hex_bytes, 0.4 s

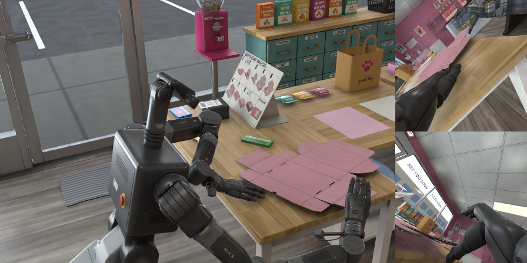R 483 904 1260, 34 24 91, 8 -97 23, 96, tips 15 -12 123, 21 101 126, 4 107 126, -13 107 122, -28 102 103. L 102 1001 1350, 21 98 5, -96 21 -20, 28, tips 56 -104 74, 26 -141 100, 4 -153 102, -17 -145 97, -40 -123 85. Base. Camera 1738, -2 45 89, 100 5 0

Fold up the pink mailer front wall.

80C97B7CF7F480E800000800800800800800800800800800800800800800800800800800800800800800B42800800800800800800800800800800800800800800800800800800
